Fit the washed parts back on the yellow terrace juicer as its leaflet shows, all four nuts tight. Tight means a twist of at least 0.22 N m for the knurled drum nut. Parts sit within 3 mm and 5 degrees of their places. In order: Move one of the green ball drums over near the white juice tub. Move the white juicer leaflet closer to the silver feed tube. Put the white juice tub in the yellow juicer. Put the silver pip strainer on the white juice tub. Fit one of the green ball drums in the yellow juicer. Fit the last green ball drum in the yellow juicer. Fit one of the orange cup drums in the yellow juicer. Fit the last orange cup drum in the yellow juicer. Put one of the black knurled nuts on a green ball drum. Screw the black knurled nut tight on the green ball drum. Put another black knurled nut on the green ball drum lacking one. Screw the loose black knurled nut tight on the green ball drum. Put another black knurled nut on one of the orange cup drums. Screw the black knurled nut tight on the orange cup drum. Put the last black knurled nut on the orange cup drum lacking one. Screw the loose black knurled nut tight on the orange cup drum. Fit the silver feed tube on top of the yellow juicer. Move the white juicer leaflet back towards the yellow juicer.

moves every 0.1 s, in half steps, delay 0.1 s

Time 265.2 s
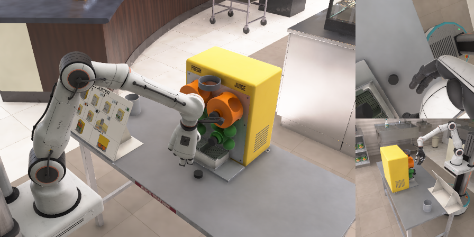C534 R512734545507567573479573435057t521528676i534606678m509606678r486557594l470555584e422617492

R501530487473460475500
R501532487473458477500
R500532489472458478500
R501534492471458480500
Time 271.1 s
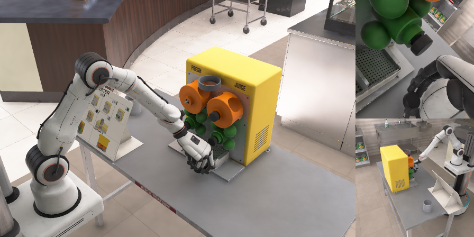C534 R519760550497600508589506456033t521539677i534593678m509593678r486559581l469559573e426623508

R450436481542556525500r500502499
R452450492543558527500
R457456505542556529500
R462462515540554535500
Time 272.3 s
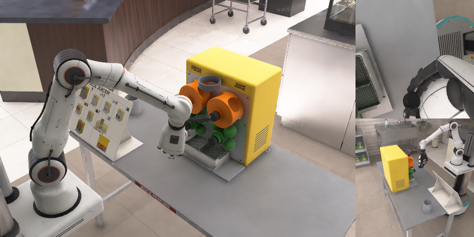C534 R495734561499549587470583453032t521539677i535593679m509593678r486561580l469559572e421617492

R478470513540546547500
R482464514541546548500
R485462516542544546500
R489458517542544546500
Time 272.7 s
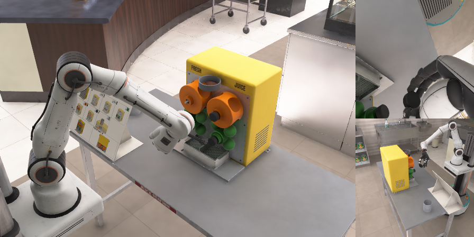C534 R492726565518525595432573494032t522539676i535593679m508593678r486561580l469559572e422617488

R490456520541544548500
R493454523544540547500
R494456528546538548500
R497458531545538550500
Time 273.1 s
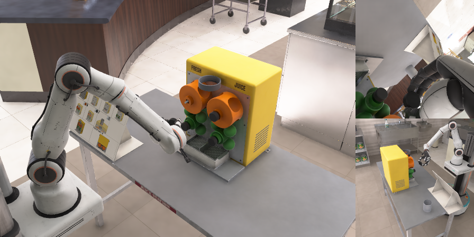C534 R492715570543507590416541537032t522539676i535593679m508593678r486561580l469559572e422617487

R500460534546536552500
R507466537544532547500
R517476539541530544500
R524486537528520528500
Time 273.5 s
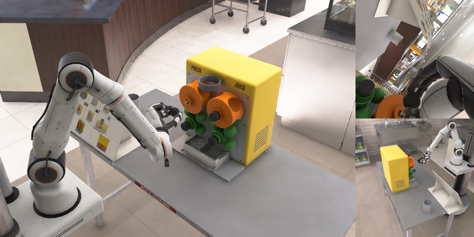C534 R494707577564501577423494564032t522539676i535593679m508593678r486561580l469559572e425618491

R524494533514508514500
R514498518507502505500
hold
hold
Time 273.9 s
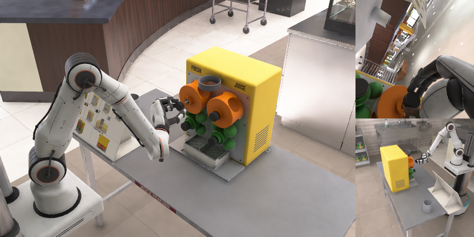C534 R499706583569500572429479568032t522539676i535593679m508593678r486561580l469559572e427620494

hold
hold
hold
R502498501
R505496504
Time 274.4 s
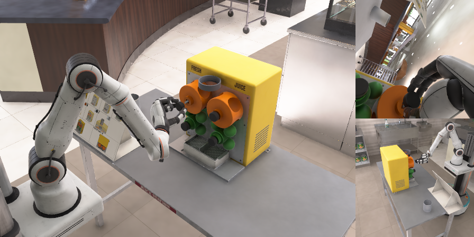C534 R499706583569500572429479568032t522539676i535593679m508593678r486561580l469559572e428620494

R506494507
R506494507501500498500
R507494505
R507496505
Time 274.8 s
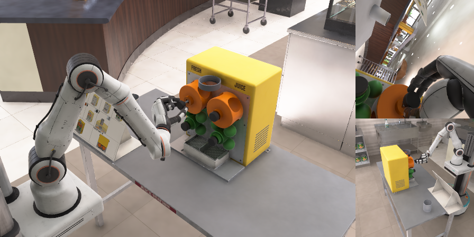C534 R500705584569499572429479567032t522539676i535593679m508593678r486561580l469559572e428621495

R508498507
R508498507
R506498507
R506498507t501515497i498490497
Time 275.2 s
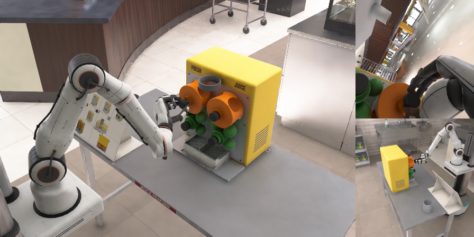C534 R502705586569499572429480567032t522539676i535593679m508593678r486561580l469559572e429621496

R508498507
R506498507
R506498507
R508498507
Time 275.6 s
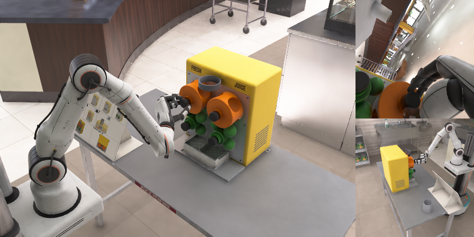C534 R504705588569499572429479567032t522539677i534592678m508592677r486561580l469559572e430622497

R499498497
hold
hold
hold
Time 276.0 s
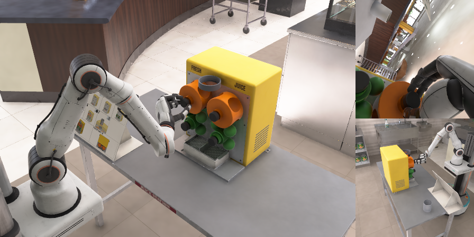C534 R504705588569499572429479567032t521539677i534592678m508592677r486561580l469559572e430622497

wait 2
Rt500513497i498492498m501495498
Rt500505499i499497499m500498499
Rt500499500i500501500m499500500
R501500498t500499500m500501500
Rt500498500i500501500m500502500
Rt500498500i500502500m500502500
Rt500495500i500505500m500504500r500500501l500500501
Rt500491500i500511500m501511500r500498506l500499502
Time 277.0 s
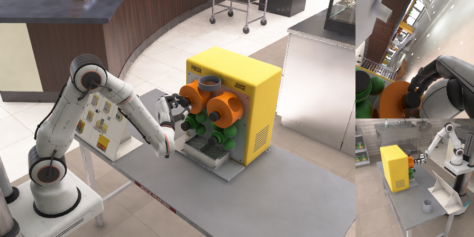C534 R504705588569499572429479567039t521536677i534596678m508596678r486561580l469559572e430622497

Rt500492500i499510500r500498505l501497507
Ri499505500m501506500r500498509l501498504
Rm500501500l501498507
Rr500499507l501499506
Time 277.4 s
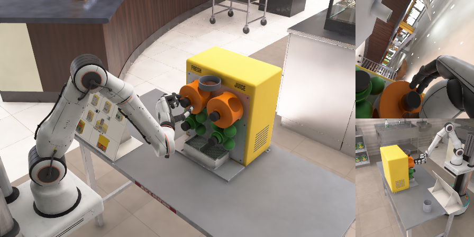C534 R504705588569499572429479567057t521528677i534606678m509606678r486558588l469557578e430622497

Rr500500503l501499506
R500512494r500500502
R505528487
R513504483
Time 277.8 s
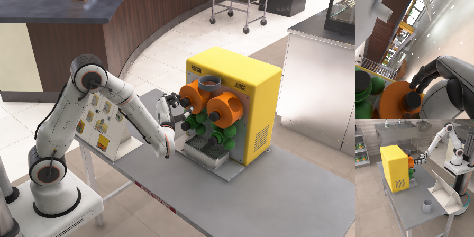C534 R504707587569499572429480567057t521527677i533606678m509606678r486558593l470555584e433624497

R518460481
R522440476m500497500
R528450472
R534474468i499492499m500499500
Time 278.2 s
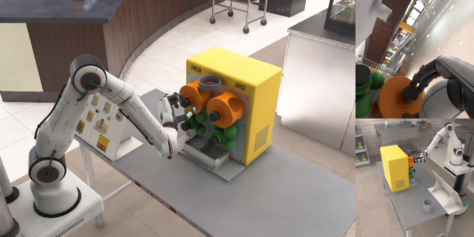C534 R508701584569499573429480567062t521527677i535614679m509606678r486558593l470555585e429621493

R538496463i499487499
R534522468i500485498
R524544477i501484498
R509556493i502492499
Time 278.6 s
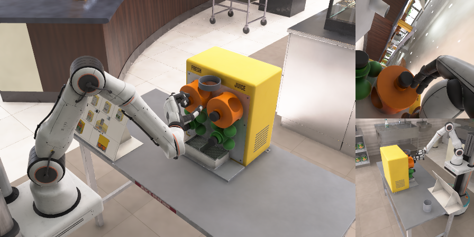C534 R515700577569499572429478567055t521527677i531602677m509605678r486558593l470555585e434624491

R497552503i502499500
R490548509i502503500
R485556518i501506501m502503501
R477546532i500506501
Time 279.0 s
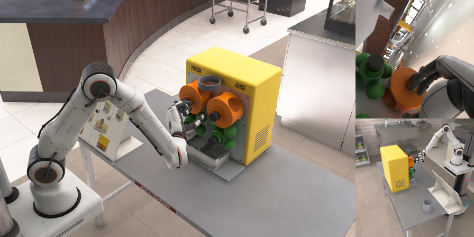C534 R515711576569498573429477567050t521527677i534600677m507597676r486558593l470555585e441629493

R467526541m503513503
R466498543i499502500m503516504
R471474536m502517504
R482454523i500501500m500514503
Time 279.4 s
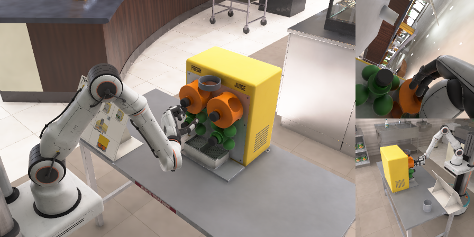C534 R508716583568499573428479567055t521527677i533605678m511603677r486558593l470555585e439628497

R495444509m499508502
R501446498m498501501
R505448491m498497500
R515452484m498493499
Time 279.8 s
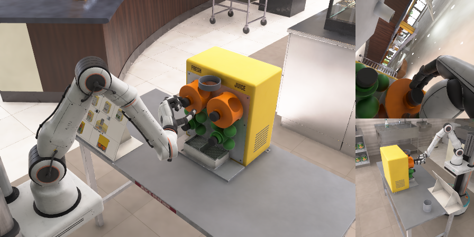C534 R507705585569500572429480567063t521527677i535609678m510615680r486558593l470555585e431622495

R525458475i498494500m499492498
R532478467i498490500
R538498463i499487499
R533524470i500485499
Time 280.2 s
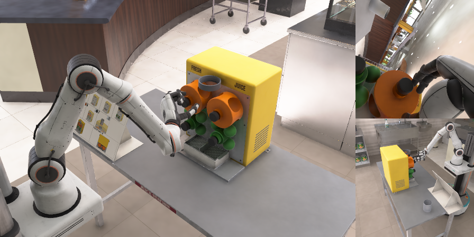C534 R511698581569499573429479567062t521527677i532614679m509606678r486558593l470555585e430621492

R524544477i501486498
R509556493i502495499
R499554504i502501500
R488550510i502504501
